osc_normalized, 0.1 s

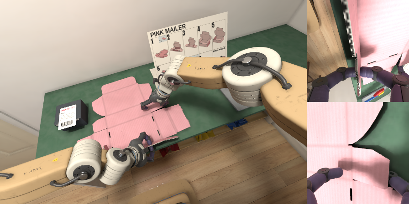R 543 -115 20, 18 34 -92, 1 -94 -34, 50, tips 0 -34 131, 0 33 132. L 361 -56 36, 33 -47 -82, 93 0 38, 0, tips 0 10 129, 0 -5 130. Base. Camera 179 -48 610, 55 -12 -83, -31 -95 -7

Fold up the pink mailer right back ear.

[0.000, 0.000, 0.000, 0.000, 0.000, 0.000, 0.22, 0.000, 0.000, 0.000, 0.000, 0.000, 0.000, 0.000, 0.000, 0.000, 0.000, 0.000, 0.000, 1.00, 0.000, 0.031, 0.016, 0.000, -0.050, 0.028, 0.000, 0.000, 0.000]
